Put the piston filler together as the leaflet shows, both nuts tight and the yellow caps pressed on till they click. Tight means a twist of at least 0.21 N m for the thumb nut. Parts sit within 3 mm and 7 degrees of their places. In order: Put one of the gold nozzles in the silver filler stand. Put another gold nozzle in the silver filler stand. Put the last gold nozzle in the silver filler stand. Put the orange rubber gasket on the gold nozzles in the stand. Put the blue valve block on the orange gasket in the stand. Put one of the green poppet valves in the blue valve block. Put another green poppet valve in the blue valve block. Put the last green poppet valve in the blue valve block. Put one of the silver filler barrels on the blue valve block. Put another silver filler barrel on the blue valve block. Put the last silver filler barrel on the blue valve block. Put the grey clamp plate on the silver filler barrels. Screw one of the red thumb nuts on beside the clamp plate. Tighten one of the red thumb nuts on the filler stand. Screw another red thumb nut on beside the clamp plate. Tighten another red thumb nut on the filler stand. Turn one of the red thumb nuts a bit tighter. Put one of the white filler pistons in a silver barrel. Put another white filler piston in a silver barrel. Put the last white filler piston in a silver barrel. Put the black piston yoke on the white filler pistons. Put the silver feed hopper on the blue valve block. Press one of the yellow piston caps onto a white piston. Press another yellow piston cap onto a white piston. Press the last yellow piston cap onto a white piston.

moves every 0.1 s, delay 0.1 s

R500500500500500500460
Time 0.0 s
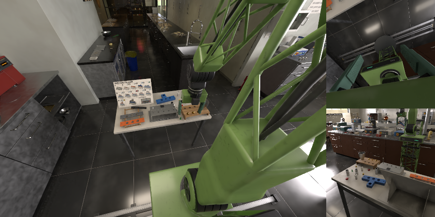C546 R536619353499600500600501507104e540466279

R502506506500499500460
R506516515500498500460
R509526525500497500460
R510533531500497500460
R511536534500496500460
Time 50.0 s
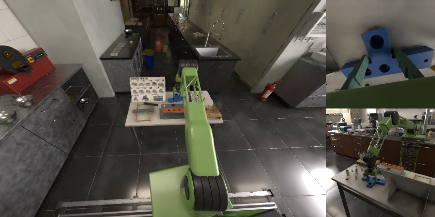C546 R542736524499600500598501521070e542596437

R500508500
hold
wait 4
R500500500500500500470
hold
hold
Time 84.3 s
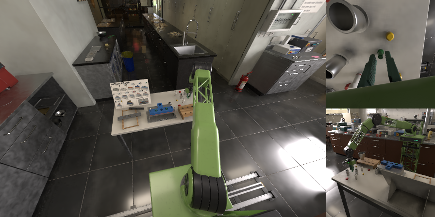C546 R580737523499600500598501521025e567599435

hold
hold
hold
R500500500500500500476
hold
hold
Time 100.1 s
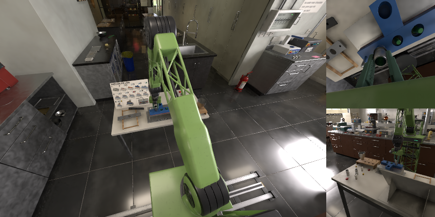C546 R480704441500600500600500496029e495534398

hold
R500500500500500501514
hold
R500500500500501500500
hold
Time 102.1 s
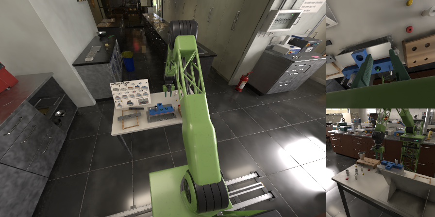C546 R515696480499600500598501522043e524541410

R537512538500494500500
R536511538501494500500
R535511537501494500500
R535511536501494500500
R535513537500495500500
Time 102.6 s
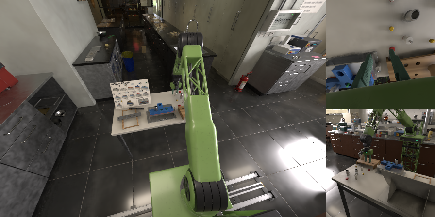C546 R535702501499600500594501533043e537555420

R535513538500495500500
R536513539501494500500
R535516537501493499500
R529524531501493499500
R520529522501495500500
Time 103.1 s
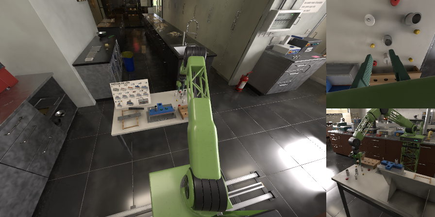C546 R553711520499600499590501544043e549576430

R509527511
R501520504501499500500
R498510500
R500503499
hold
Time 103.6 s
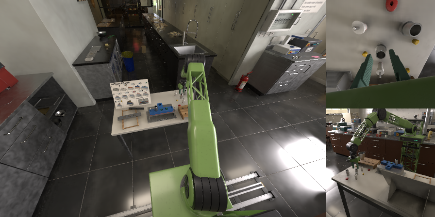C546 R556720523499600500589501546043e550584433

hold
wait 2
R500503498
R501507496
R501514497
R500520499
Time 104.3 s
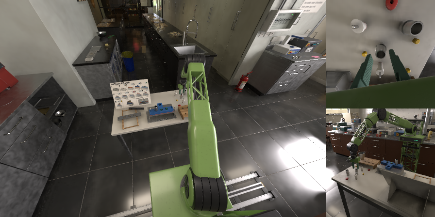C546 R556722522499600500589501546043e551585433

R500520500
R501515499
R501509499
hold
hold
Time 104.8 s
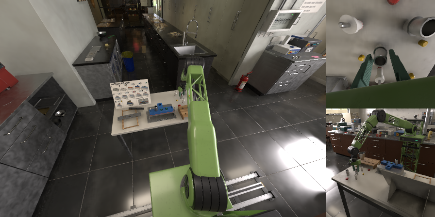C546 R556730522499600500589501546043e551590435

hold
hold
R500500500500500500473
hold
hold
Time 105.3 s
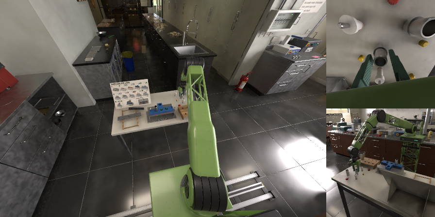C546 R556730522499600500589501546033e551590435

hold
hold
hold
R500498500
R497487497
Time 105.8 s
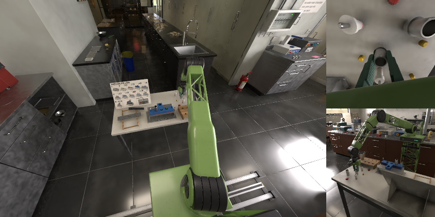C546 R556730522499600500589501546029e551590435

R493475491
R485470479
R476472468
R470476463
R469479461
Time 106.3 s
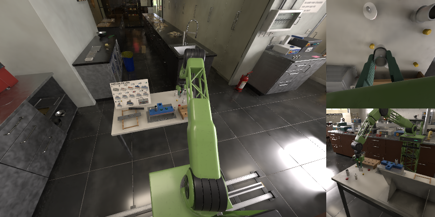C546 R546716509499600501589501546029e545570428

R468482460
R467481459
R466482459
R466483460
R468483461
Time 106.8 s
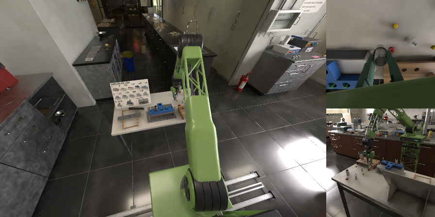C546 R528707487499600501589501546029e532551417

R470481461
R469482460
R467484460
R467484460
R468484461
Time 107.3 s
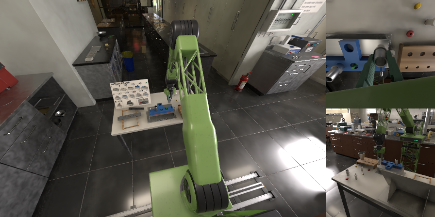C546 R511698465499600501589501546029e520535406

R468483461
R467486461
R470497463
R475509469
R485518483
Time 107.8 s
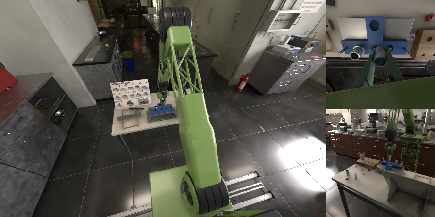C546 R495695445499600501589501546029e508527396

R495519495
R500512500
hold
hold
hold
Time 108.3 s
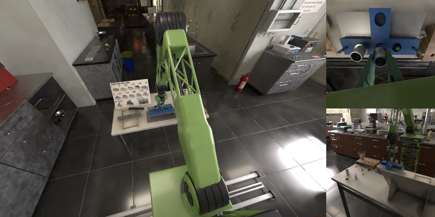C546 R494700444499600500589501546029e506530399

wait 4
R500500500
hold
hold
hold
R499500500
R498500500
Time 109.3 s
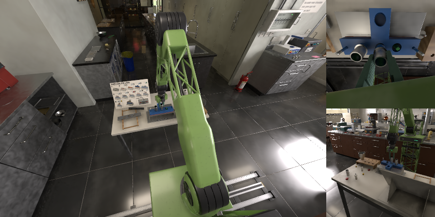C546 R494700444499600500589501546029e506530399

R498501501
R499503500
R500505500
R500505500
R500505500
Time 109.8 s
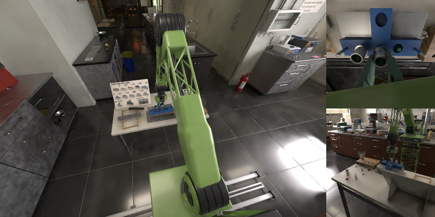C546 R493702444499600500589501546029e505532400

R500505500
R500504500
R500502500
hold
hold
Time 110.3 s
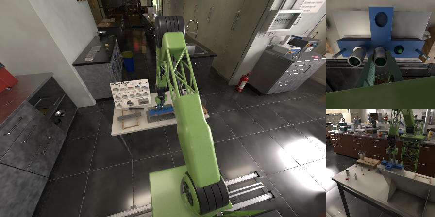C546 R493704444499600500589501546029e505533401

R500500500500500500514
hold
hold
hold
R500497500
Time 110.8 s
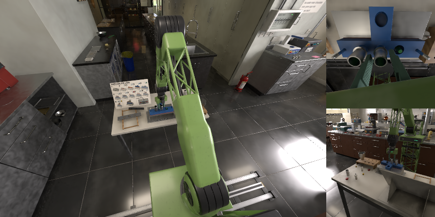C546 R493704444499600500589501546044e505533401

R500485500
R501470501
R504459504500499500500
R508458511500498500500
R518472524499497500500
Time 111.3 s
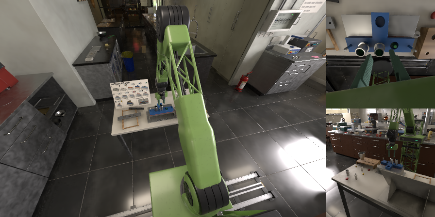C546 R495688446499600500588501547044e509523393

R528490535499496500500
R533503542500496500500
R533508542500497500500
R533510543500498500500
R534513544500498499500
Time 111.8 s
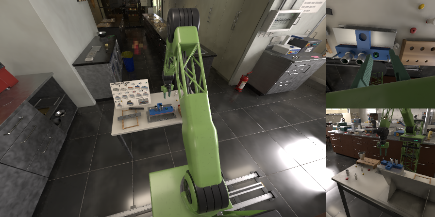C546 R511688468499600499585502553044e522530402

R534513543501497499500
R532513542501497500500
R533513541501497500500
R533513540501497500500
R534512538501498500500
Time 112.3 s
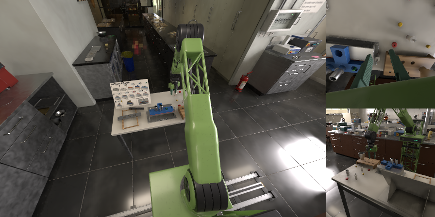C546 R529695491499600499582501557044e534545414

R535512539501498500500
R533511541500497500500
R532510543500497500500
R531511543501497500500
R532511541501497499500
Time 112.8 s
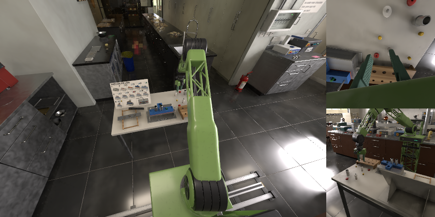C546 R547701513499600499579502561044e545563424

R532512541501498499500
R531513541501498500500
R531515540501497500500
R529517540501497500500
R525524535501497500500
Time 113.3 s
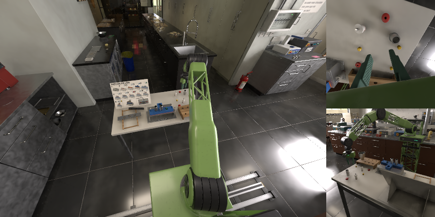C546 R564708535499600499576501565044e556590434

R521529527501497500500
R512527515
R504521505
R500511500
hold
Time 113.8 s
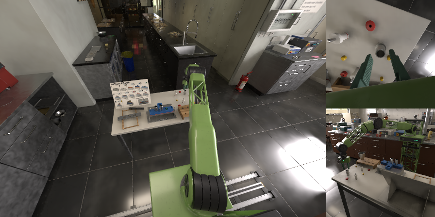C546 R570720543499600500574501567044e559608438

hold
hold
hold
R501504498
R502508497
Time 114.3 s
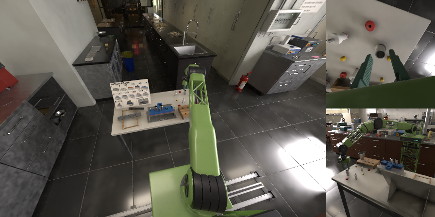C546 R570720543499600500574501567044e559608438

R502514497
R501518499
R500519500
R500517500
R500509500
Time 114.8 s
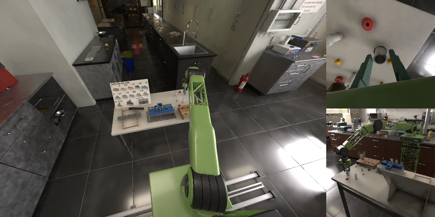C546 R571729542499600500574501567044e560613439

hold
hold
hold
hold
R500500500500500500473
hold
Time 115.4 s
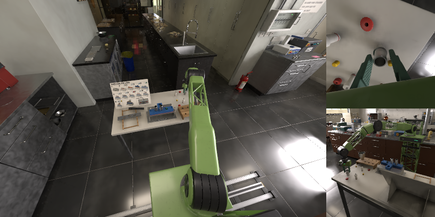C546 R571729542499600500574501567040e560614439

hold
hold
hold
hold
R499492498
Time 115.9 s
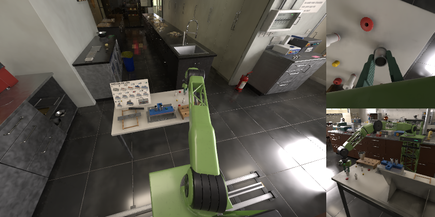C546 R571730542499600500574501567029e560614439

R498478495
R491469486
R480471473
R472478463
R468481457
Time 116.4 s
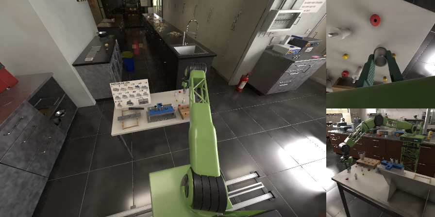C546 R565718533499600501574500567029e555590434

R468484456
R470486456
R471486457
R471484458
R471482458
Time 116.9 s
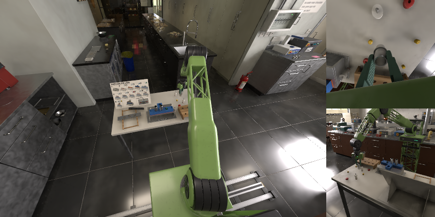C546 R549710510499600501574500567029e545564425

R471481456
R470482456
R470484458
R469487457
R468488454
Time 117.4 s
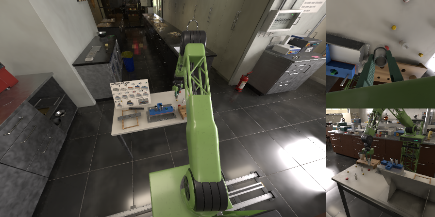C546 R533701486499600501574500567029e534545414

R468486453499500500500
R470485454
R471485455
R470485456
R471491458
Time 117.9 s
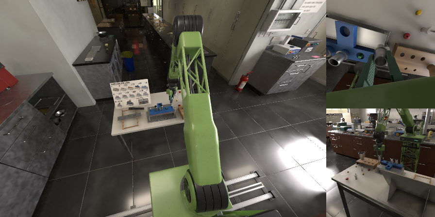C546 R516694461499600500574501567029e523529401

R473502462
R481513473
R491519488
R499516498
R500507501
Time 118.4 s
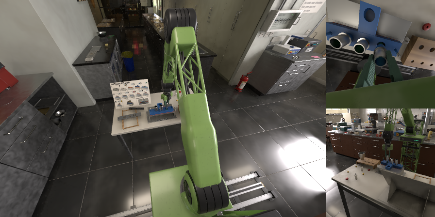C546 R507698447499600499574501567029e516530400

hold
R500499500
hold
hold
hold
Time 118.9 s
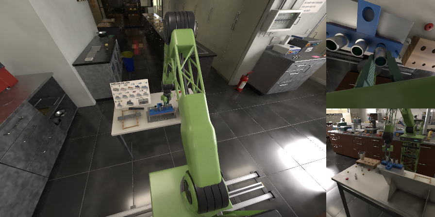C546 R507699447499600500574501567029e516530401

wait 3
R500501500
R499502501
R499504501
R500505501
R500505500
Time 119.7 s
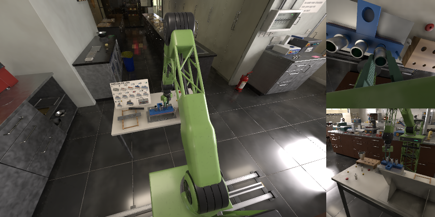C546 R506701447499600500574501567029e515531402

R500505500
R500505499
R500505499
R500505499
hold
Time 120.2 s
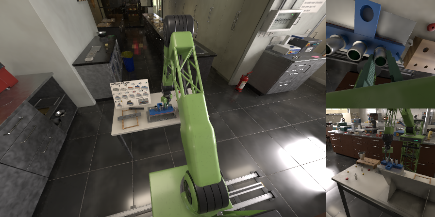C546 R506704447499600500574501567029e515533404

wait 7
R499500500500500500515
R499500500500500500507
hold
hold
hold
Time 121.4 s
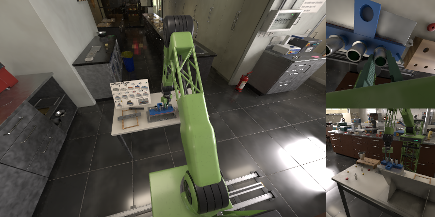C546 R506704447499600500574501567029e515533403

hold
hold
hold
R501494500
R501485500
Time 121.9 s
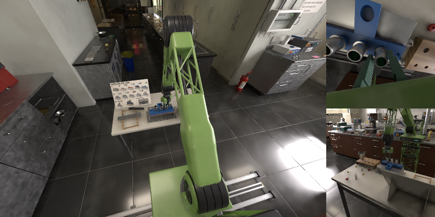C546 R506704447499600500574501567036e515533403

R501477500
R499476501
R498481501
R499491500
hold
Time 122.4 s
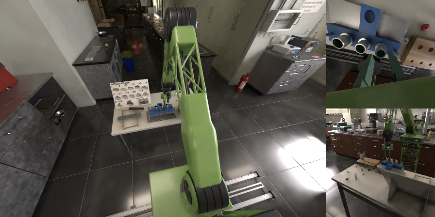C546 R506693447499600500574501567036e516526397

hold
hold
B500500501
B500500510
B500500526
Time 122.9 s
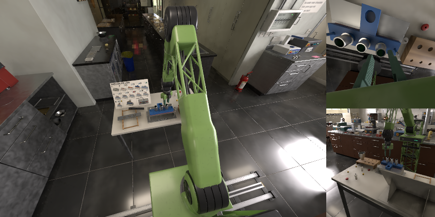C546 R506693447499600500574501567036e515526397

B500500544
B500500556
B500500562
B500500560
B500500552
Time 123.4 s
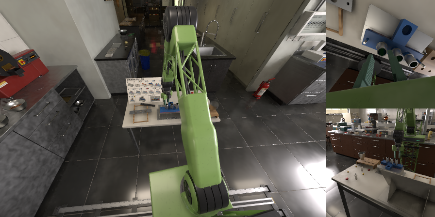C546 R506693447499600500574501567036e513526397

B500500538
B500500520
hold
hold
hold
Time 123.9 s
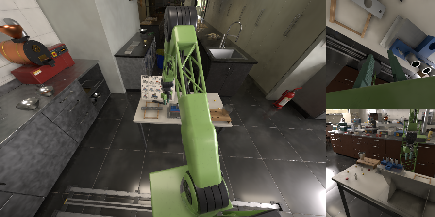C546 R506693447499600500574501567036e516526397

hold
R499501501500499500524
R491505506500496500500
R482509512500491500500
R473515517500487500500
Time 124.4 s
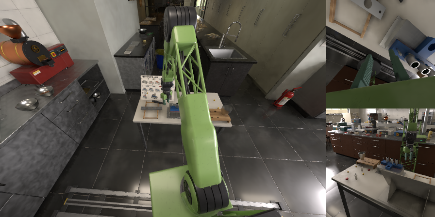C546 R503695449499600500571501571055e513528399

R469518520500485500500
R466519522500483500500
R465518522500483500500
R465517521500483500500
R465517520501483500500
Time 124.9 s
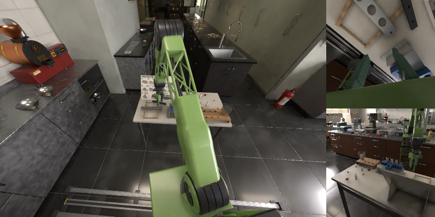C546 R486704460500600499547501588060e500541406

R466519519501483501500
R469519518501483501500
R473520516500483500500
R476521513500484500500
R480527511501486500500
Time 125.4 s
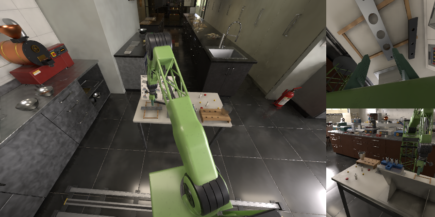C546 R469714470500600499516501599060e489555411

R484532509501488501500
R490528506500492501500
R497521502500497500500
R500511500
hold
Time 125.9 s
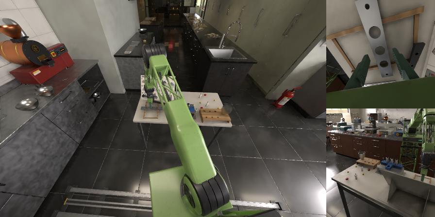C546 R463728473500600499501501600060e485567416

hold
R500499500
hold
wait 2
R501504499
R502508498
